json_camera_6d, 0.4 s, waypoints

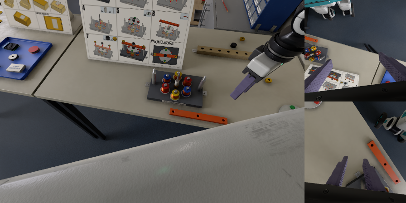R 305 -34 481, 0 50 87, -83 48 -28, 42. L -262 -164 128, 0 50 87, -97 21 -12, 128. Base. Head -14 60. Camera 511, 0 -50 -87
{"right": {"position": [0.305, -0.034, 0.481], "rotation": [0.558, 0.721, -0.411, -0.830, 0.484, -0.279], "gripper": 0.042}, "left": {"position": [-0.262, -0.164, 0.128], "rotation": [0.237, 0.841, -0.487, -0.972, 0.207, -0.116], "gripper": 0.128}, "base": [0.000, 0.000, 0.000], "head": [-0.237, 1.047]}

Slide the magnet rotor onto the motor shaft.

{"right": {"position": [0.451, 0.012, 0.489], "rotation": [0.789, 0.532, -0.307, -0.614, 0.685, -0.391], "gripper": 0.042}, "left": {"position": [-0.262, -0.165, 0.129], "rotation": [0.237, 0.841, -0.486, -0.972, 0.206, -0.117], "gripper": 0.128}, "base": [0.000, 0.000, 0.000], "head": [-0.237, 1.047]}
